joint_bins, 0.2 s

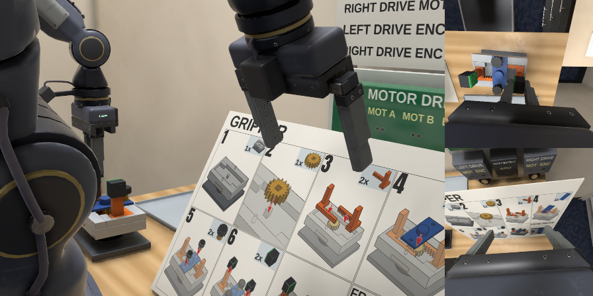R joints -4 -14 3 130 -30 44 22, 352 -240 272, 43 0 -91, -1 -100 0, 110. L joints 34 15 25 124 -37 46 -168, 344 292 133, 0 0 -100, 8 100 0, 21. Torso joints 532. Base. Camera -29 -571 379, 61 76 -22, 79 -62 1

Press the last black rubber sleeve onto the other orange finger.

128 128 128 128 128 128 128 255 128 129 127 128 127 127 129 1 128 128 128 128
